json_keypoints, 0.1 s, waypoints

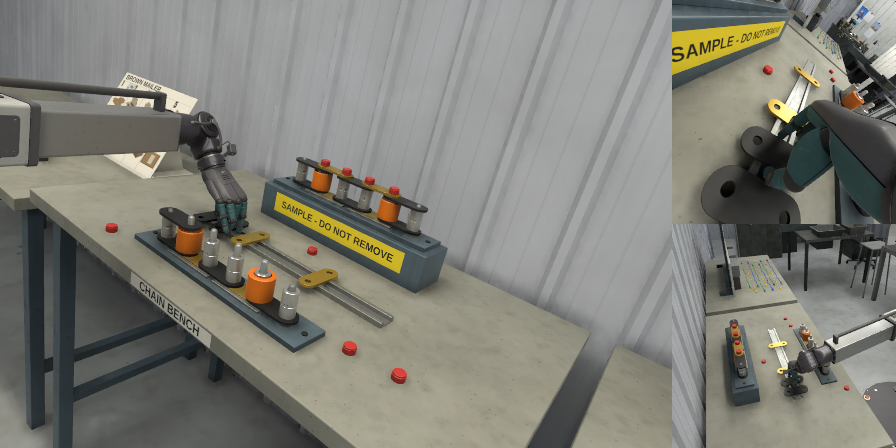R 820 122 871, 8 1 -100, 9 -100 0, 23, tips 17 13 123, 21 72 124, 5 29 74, -13 73 120, -28 85 105. Base. Camera 178 -720 1311, 73 59 -35, 68 -71 21
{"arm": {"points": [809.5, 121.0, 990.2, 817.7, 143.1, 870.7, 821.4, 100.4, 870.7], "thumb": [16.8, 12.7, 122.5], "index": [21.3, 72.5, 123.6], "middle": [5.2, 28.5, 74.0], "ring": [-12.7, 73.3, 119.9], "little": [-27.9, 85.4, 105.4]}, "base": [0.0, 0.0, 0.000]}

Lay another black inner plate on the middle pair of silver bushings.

{"arm": {"points": [809.6, 120.7, 990.2, 818.7, 131.7, 870.6, 820.6, 111.8, 870.6], "thumb": [13.0, 53.4, 113.7], "index": [20.9, 64.5, 122.6], "middle": [5.2, 28.3, 74.4], "ring": [-11.5, 59.8, 116.7], "little": [-27.8, 85.6, 106.2]}, "base": [0.1, 0.5, 0.000]}
